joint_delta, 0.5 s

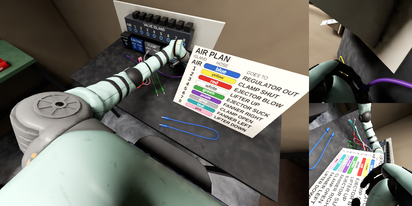R joints 17 143 -15 131 -12 34 78, 363 -272 292, 33 -9 -94, 25 97 0, 13, tips 14 22 90, 14 58 91, 5 36 62. L joints 59 22 -26 52 -131 73 80, 654 109 44, 40 1 -92, -5 100 -1, 0, tips 15 -27 90, 17 -49 92, 4 -28 76. Torso joints 280. Base. Head 30 56. Camera 98 35 540, 41 28 -87, 50 -87 -5

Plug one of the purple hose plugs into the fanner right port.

R500500500500500500500499t500500500i500500500m500500500 L509496501481504497491501t501491496i501509495m500500500 B500500500
